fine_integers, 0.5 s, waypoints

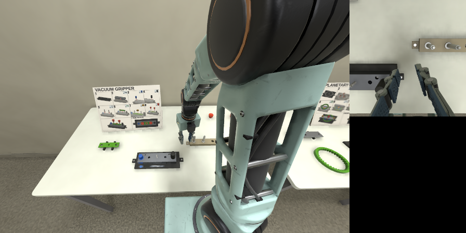R 371 63 121, 0 0 -100, 26 -96 0, 36. Base. Camera 1 133 675, 70 -2 -71, -2 -100 0
37132,6288,12134,31092,4162,2,3648,0,0,0

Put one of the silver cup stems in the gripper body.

39404,3593,12274,28768,12542,-6,3648,-2,5,0
